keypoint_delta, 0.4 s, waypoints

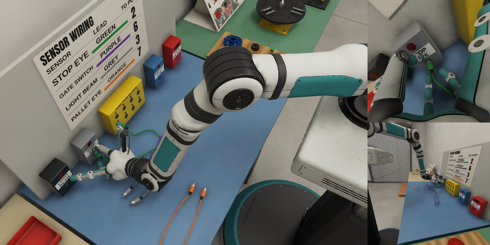R -280 902 501, -79 38 47, 34 92 -18, 44, tips 0 -29 147, 113 -37 129, 19 27 147, -17 23 147, -113 -36 129. Base. Camera 958, -1 82 58, 100 1 0

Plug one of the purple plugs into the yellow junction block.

R526436491504526495509513492t500500500i500500500m498497500r501499500l500500500 B500500500
